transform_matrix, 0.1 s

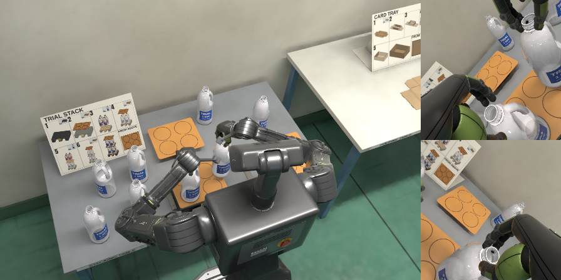R 495 -114 327, 3 0 -100, 99 16 3, 18, tips 16 31 124, 24 63 125, 6 65 125, -10 43 56, -22 42 51. L 447 52 297, 2 2 -100, -96 28 -2, 50, tips 15 -14 124, 24 -79 125, 6 -80 125, -10 -40 60, -22 -40 54. Base. Camera -432 381 1684, 56 -26 -79, -38 -92 4
right matrix: -0.156 0.987 0.030 0.495 0.988 0.157 0.002 -0.114 -0.003 0.030 -1.000 0.327; gripper: 0.018; thumb: 0.016 0.031 0.124; index: 0.024 0.063 0.125; middle: 0.006 0.065 0.125; ring: -0.010 0.043 0.056; little: -0.022 0.042 0.051
left matrix: -0.283 -0.959 0.023 0.447 -0.959 0.283 0.015 0.052 -0.021 -0.018 -1.000 0.297; gripper: 0.050; thumb: 0.015 -0.014 0.124; index: 0.024 -0.079 0.125; middle: 0.006 -0.080 0.125; ring: -0.010 -0.040 0.060; little: -0.022 -0.040 0.054
base: 0.000 0.000 0.000

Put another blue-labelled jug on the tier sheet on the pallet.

right matrix: -0.157 0.987 0.031 0.495 0.988 0.157 0.002 -0.114 -0.003 0.030 -1.000 0.327; gripper: 0.003; thumb: 0.016 0.046 0.120; index: 0.023 0.058 0.124; middle: 0.006 0.056 0.121; ring: -0.011 0.042 0.056; little: -0.021 0.041 0.051
left matrix: -0.283 -0.959 0.023 0.446 -0.959 0.283 0.015 0.052 -0.021 -0.018 -1.000 0.297; gripper: 0.053; thumb: 0.014 -0.012 0.124; index: 0.024 -0.080 0.125; ring: -0.010 -0.041 0.062; little: -0.022 -0.040 0.057
